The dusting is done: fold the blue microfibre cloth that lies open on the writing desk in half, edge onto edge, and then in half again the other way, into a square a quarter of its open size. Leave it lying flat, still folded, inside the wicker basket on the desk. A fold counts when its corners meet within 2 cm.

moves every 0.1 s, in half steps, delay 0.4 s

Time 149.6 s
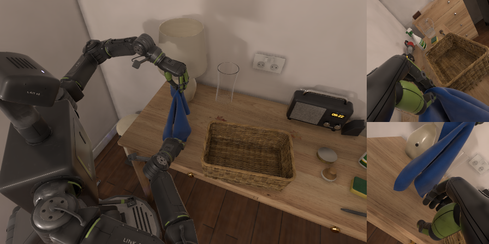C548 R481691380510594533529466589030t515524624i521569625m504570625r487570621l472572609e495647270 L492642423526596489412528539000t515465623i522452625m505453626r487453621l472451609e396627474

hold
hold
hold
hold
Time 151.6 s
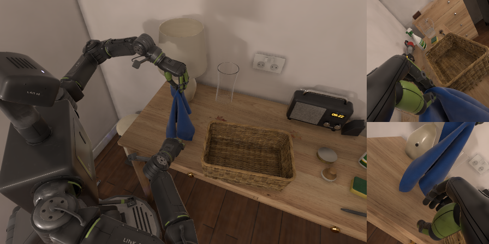C548 R481691380510594533529466589030t515524624i521569625m504570625r487570621l472572609e495647270 L492642423526596489412528539000t515465623i522452625m505453626r487453621l472451609e396627474

hold
hold
hold
hold
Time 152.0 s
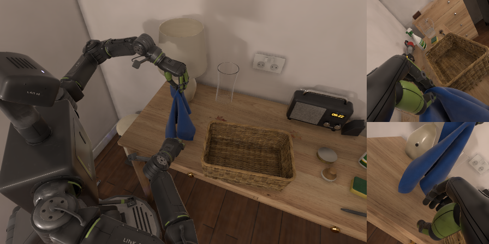C548 R481691380510594533529466589030t515524624i521569625m504570625r487570621l472572609e495647270 L492642423526596489412528539000t515465623i522452625m505453626r487453621l472451609e396627474

hold
hold
hold
hold
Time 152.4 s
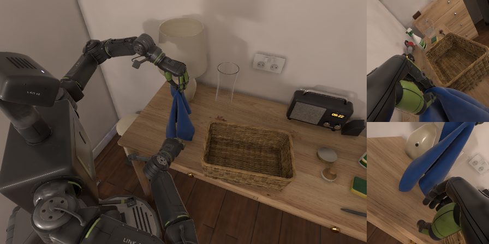C548 R481691380510594533529466589030t515524624i521569625m504570625r487570621l472572609e495647270 L492642423526596489412528539000t515465623i522452625m505453626r487453621l472451609e396627474

hold
hold
hold
hold
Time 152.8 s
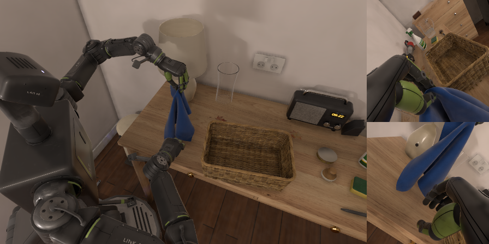C548 R481691380510594533529466589030t515524624i521569625m504570625r487570621l472572609e495647270 L492642423526596489412528539000t515465623i522452625m505453626r487453621l472451609e396627474

hold
hold
hold
hold
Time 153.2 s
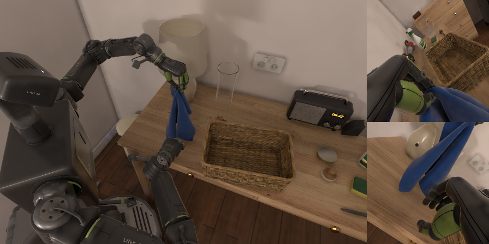C548 R481691380510594533529466589030t515524624i521569625m504570625r487570621l472572609e495647270 L492642423526596489412528539000t515465623i522452625m505453626r487453621l472451609e396627474

hold
hold
hold
hold
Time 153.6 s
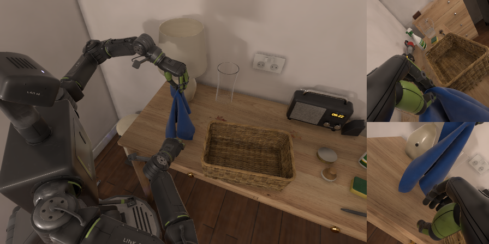C548 R481691380510594533529466589030t515524624i521569625m504570625r487570621l472572609e495647270 L492642423526596489412528539000t515465623i522452625m505453626r487453621l472451609e396627474

hold
hold
hold
hold
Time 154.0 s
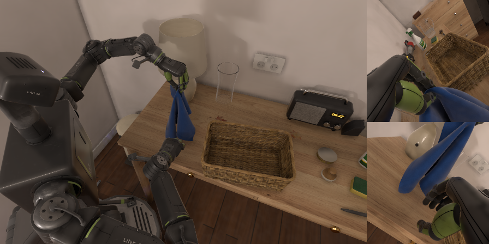C548 R481691380510594533529466589030t515524624i521569625m504570625r487570621l472572609e495647270 L492642423526596489412528539000t515465623i522452625m505453626r487453621l472451609e396627474

hold
hold
hold
hold
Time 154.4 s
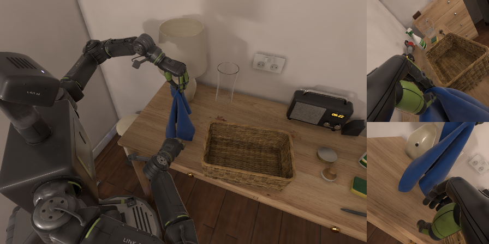C548 R481691380510594533529466589030t515524624i521569625m504570625r487570621l472572609e495647270 L492642423526596489412528539000t515465623i522452625m505453626r487453621l472451609e396627474

hold
hold
hold
hold
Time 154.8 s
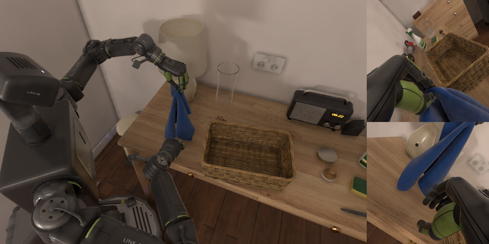C548 R481691380510594533529466589030t515524624i521569625m504570625r487570621l472572609e495647270 L492642423526596489412528539000t515465623i522452625m505453626r487453621l472451609e396627474

hold
hold
hold
hold
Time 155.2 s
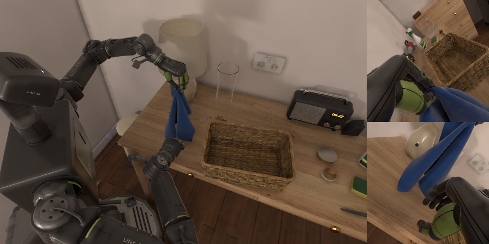C548 R481691380510594533529466589030t515524624i521569625m504570625r487570621l472572609e495647270 L492642423526596489412528539000t515465623i522452625m505453626r487453621l472451609e396627474

hold
hold
hold
L494512487502496504500
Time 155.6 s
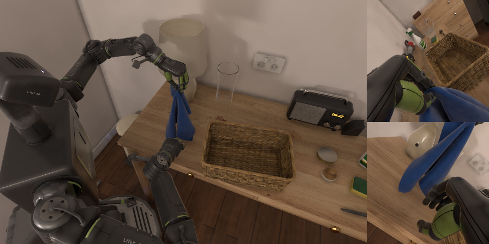C548 R481691380510594533529466589030t515524624i521569625m504570625r487570621l472572609e495647270 L492642423526596489412528539000t515465623i522452625m505453626r487453621l472451609e396627474

L491530480503492507500
L498550495504488509500
L508562518503484512500
L513568534503482512500
L515564539502482510500
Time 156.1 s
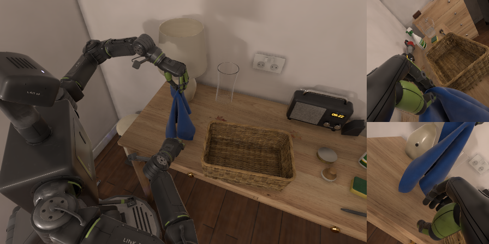C548 R481691380510594533529466589030t515524624i521569625m504570625r487570621l472572609e495647270 L492645421523597491410525536000t515465623i522452625m505453626r487453621l472451609e397627473

L516564541503480507500e500510500
Re502494499 L516564541502478505500
L514560542502478505500
L514560542502478504500
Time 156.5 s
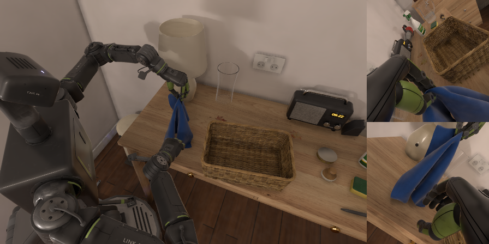C548 R481691380510594533529466589030t515524624i521569625m504570625r487570621l472572609e495647270 L493658426517598495405518527000t515465623i522452625m505453626r487453621l472451609e398630473

L514568542500476504500
L516564541502476504500
L515564539501476502500
L512564536500476500500
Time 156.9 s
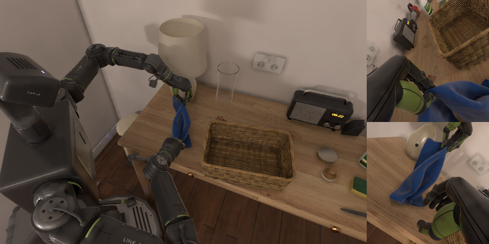C548 R481691380510594533529466589030t515524624i521569625m504570625r487570621l472572609e495646270 L497672436513599499402513512000t514465623i522452625m505453626r487453621l472451609e398633473

L511560535500476500500
L509554531502478499500
L507542521502484499500
L504526514502490499500
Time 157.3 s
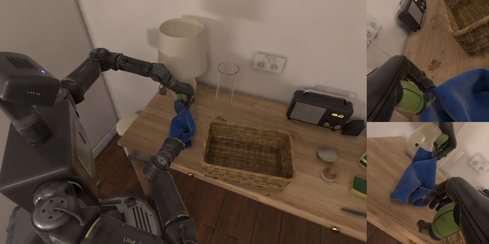C548 R481691380510594533529466589030t515524624i521569625m504570625r487570621l472572609e495646270 L500687445511599500401511494000t514465623i522452625m505453626r487453621l472451609e400638473

L501510506
L498502501500498500500
hold
hold
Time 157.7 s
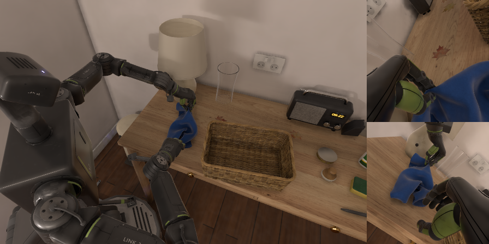C548 R481691380510594533529466589030t515524624i521569625m504570625r487570621l472572609e495646270 L503698451511599502403511480000t514465623i522452625m505452626r487453621l472451609e401642472

L499496498
hold
L499484494502498499500
L499468487501496497500
L496446482502494495500
L497430477501494493500
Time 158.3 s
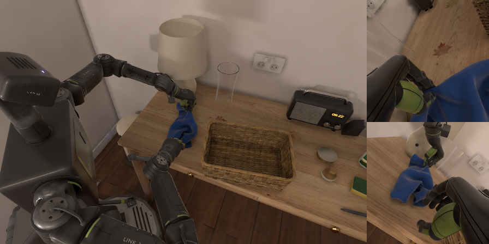C548 R481691380510594533529466589030t515524624i521569625m504570625r487570621l472572609e495646270 L503699452511599502403511479000t514465623i522452625m505452626r487453621l472451609e401643472

L494422472501494493500
L493422468502496495500
L492424466502502495500
L491424465501512497500e501470502
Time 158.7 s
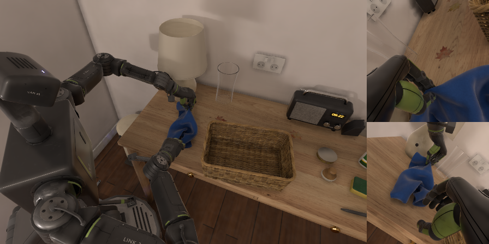C548 R481691380510594533529466589030t515524624i521569625m504570625r487570621l472572609e495646270 L502691449513599504404514476000t514464623i522452625m505452626r487453621l472451609e401640472

L487424466501518497500e496466500
L487424464501518497500
L484428463499518498500
L484428459499518498500
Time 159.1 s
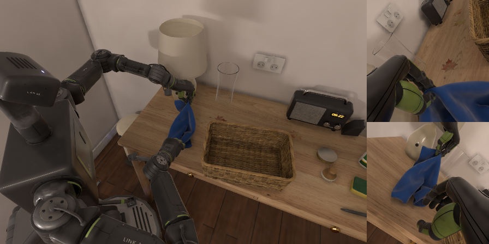C548 R481691380510594533529466589030t515524624i521569625m504570625r487570621l472572609e495646270 L501675443518598505405518476000t514464623i522452625m505452626r487453621l472451609e401635473

L482432460499520498500
L481436456499526498500
L481444458501530497500
L481452462500532496500
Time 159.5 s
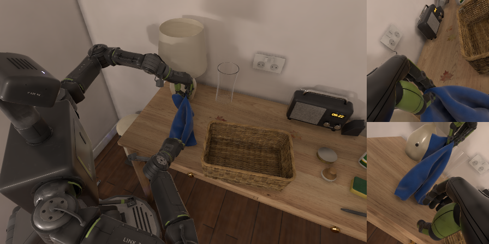C548 R481691380510594533529466589030t515524624i521569625m504570625r487570621l472572609e495646270 L498659435520598502403520489000t514464623i522452625m505452626r487453621l472451609e400629473

L483458466498532496500
L484464468499532498500e497486499
L483470466499532498500
L483476466498532496500
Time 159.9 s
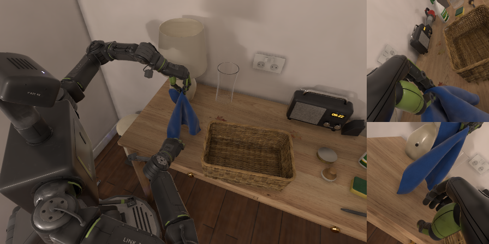C548 R481691380510594533529466589030t515524624i521569625m504570625r487570621l472572609e495646270 L494646425522598498403522512000t514464623i522452625m505452626r487453621l472451609e400626473

L481486467499528498500
L482492469499526498500
L484496468498522501500
L485500472498518501500
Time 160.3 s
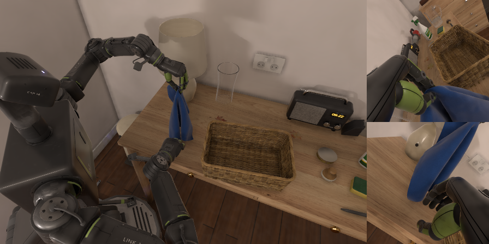C548 R481691380510594533529466589030t515524624i521569625m504570625r487570621l472572609e495646270 L491640419523597493408524532000t515464623i522452625m505453626r487453621l472451609e399624473

L488502477500514500500
L489502481500510500500
L493500488500506500500
hold
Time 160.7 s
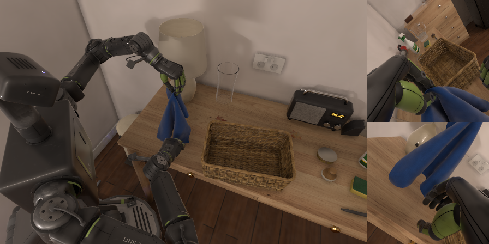C548 R481691380510594533529466589030t515524624i521569625m504570625r487570621l472572609e495646270 L488639413521597488415524547000t515464623i522452625m505453626r487453621l472451609e400625472

hold
hold
hold
hold
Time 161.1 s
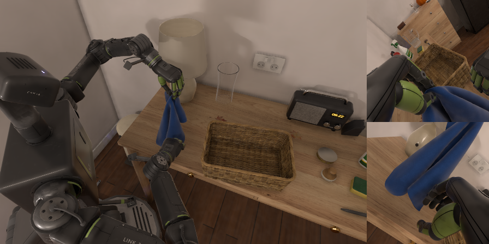C548 R481691380510594533529466589030t515524624i521569625m504570625r487570621l472572609e495646270 L486639410521597487419524553000t515464623i522452625m505453626r487453621l472451609e400626472

hold
hold
L498498496
hold
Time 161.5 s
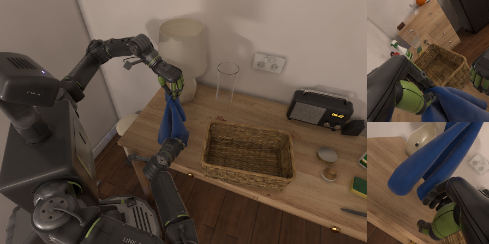C548 R481691380510594533529466589030t515524624i521569625m504570625r487570621l472572609e495646270 L486639410521597487419524553000t515464623i522452625m505453626r487453621l472451609e400626472

hold
hold
hold
hold
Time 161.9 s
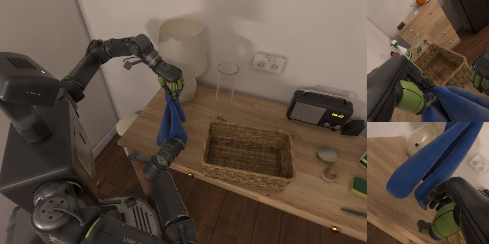C548 R481691380510594533529466589030t515524624i521569625m504570625r487570621l472572609e495646270 L486640410521597487418524553000t515464623i522452625m505453626r487453621l472451609e401626472

hold
L498516501
L500534504
L508544518501496502500
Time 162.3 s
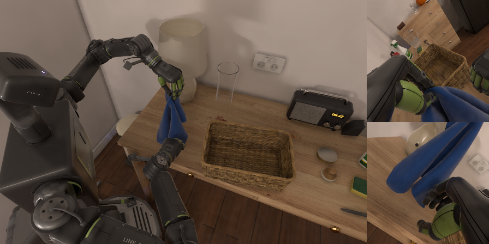C548 R481691380510594533529466589030t515524624i521569625m504570625r487570621l472572609e495646270 L486640409521597487419524553000t515464623i522452625m505453626r487453621l472451609e401626472

L515544533501492502500
L522536545501486502500
L526526554503480501500
L526524554502472499500
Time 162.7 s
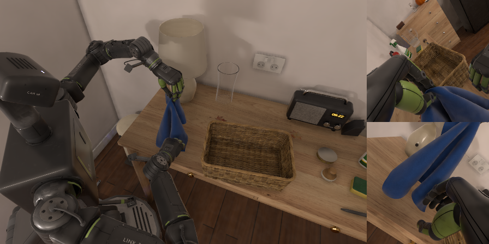C548 R481691380510594533529466589030t515524624i521569625m504570625r487570621l472572609e495646270 L487645410520597487418524553000t515464623i522452625m505453626r487453621l472451609e399629473

L524524550500466500500
L523524547500464500500e492496501
L524526544502464499500e498498501
L522526540501466497500
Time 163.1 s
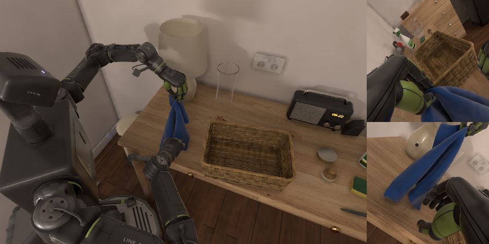C548 R481691380510594533529466589030t515524624i521569625m504570625r487570621l472572609e495646270 L492652421521597491412523542000t515464623i522452625m505453626r487453621l472451609e397631474

L520526535499466498500
L517530534499464498500
L519530533501464497500
L517534534502464499500
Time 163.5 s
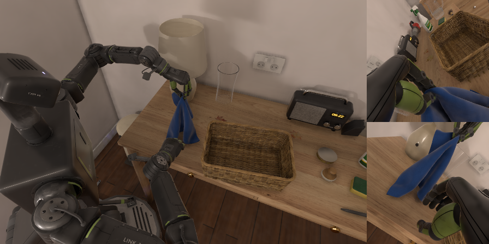C548 R481691380510594533529466589030t515524624i521569625m504570625r487570621l472572609e495646270 L497658432523597496404523518000t514464623i522452625m505453626r487453621l472451609e396632474

L517538534502464499500
L517542534502464499500
L515546533500466500500
L513552529501468502500
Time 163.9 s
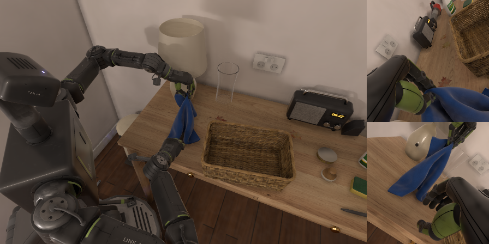C548 R481691380510594533529466589030t515524624i521569625m504570625r487570621l472572609e495646270 L502665440524597502403524492000t514464623i522452625m505452626r487453621l472451609e399634473

L509558525501472502500
L505558517499476503500e520520491
L503554512500482504500e518518492
L501542506499488503500e515512494
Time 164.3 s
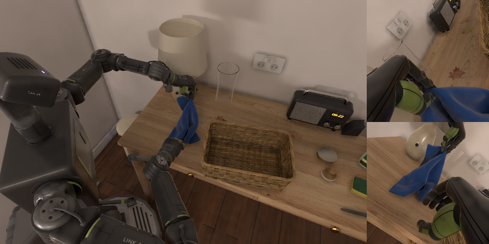C548 R481691380510594533529466589030t515524624i521569625m504570625r487570621l472572609e495646270 L505675448523597508409524468000t514464623i522452625m505452626r487453621l472451609e403639472

L499530503499492503500
L498510501
hold
hold
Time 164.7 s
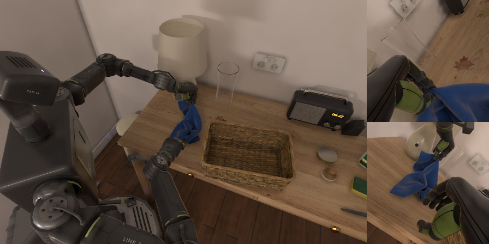C548 R481691380510594533529466589030t515524624i521569625m504570625r487570621l472572609e495646270 L507688452519598510414522454000t513464623i522452625m505452626r487453621l472451609e407643470

hold
hold
hold
hold
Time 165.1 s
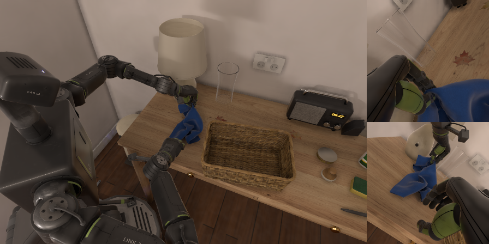C548 R481691380510594533529466589030t515524624i521569625m504570625r487570621l472572609e495646270 L507691452518598510415521451000t513464623i522452625m505452626r487453621l472451609e407643470

L502516504500498500500
L504536509
L502544505
L501540502t506467483r500499500
L499528498t505476490i498511494m500504496r499493501l498494502
L497516499t502498499i500488501m499487499r499484501l498483502
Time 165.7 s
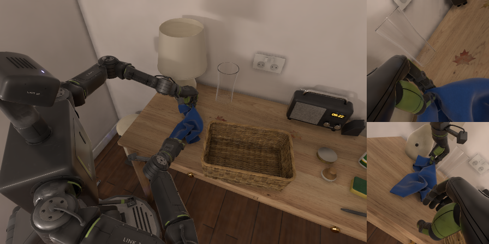C548 R481691380510594533529466589030t515524624i521569625m504570625r487570621l472572609e495646270 L507696454518598511416521451000t513464623i522452625m505452626r487453621l472451609e407645470

L497506499t502515502i500475501m499474502r499476500l500476501
Lt502520502i500479500m499479500r500483500
L499496498t501519502i499482499m500485499r501491499l502491499
L499492498t500507500i500493499m500495498r501494500l501494499
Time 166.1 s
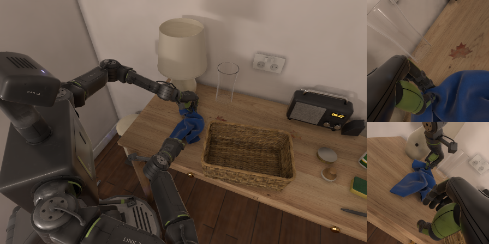C548 R481691380510594533529466589030t515524624i521569625m504570625r487570621l472572609e495646270 L507702454518598510416521451000t513463622i521449625m505448626r487446622l470444611e408648469

L499486498t500501500
Rt500498500i500502500m500502500r500502500l500502500 L499478498t500497500i500503500m500502500r500498500l501499499
L497462493500498500500
R499494498i500502500m500501500 L492448486499494503500t500495500m500504500r500504500l500504500
